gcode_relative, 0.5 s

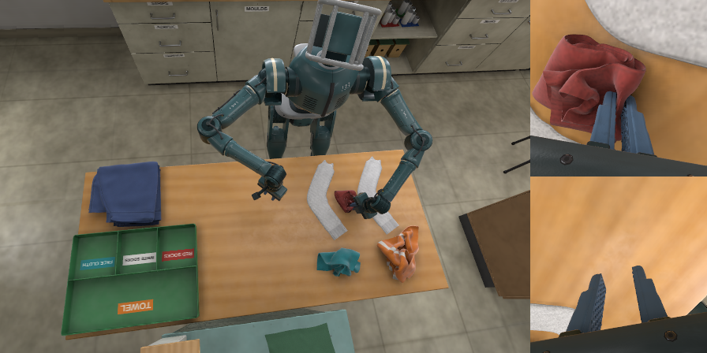R 447 -247 161, 0 0 -100, -70 -72 0, 30. L 491 163 24, -26 -13 -96, 86 41 -29, 8. Base. Camera 833 -403 1323, -37 12 -92, 11 99 8

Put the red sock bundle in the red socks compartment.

T2 G91 G1 X-2.1 Y-1.3 Z19.1 A-0.6 B2.3 C-0.1 S6.4
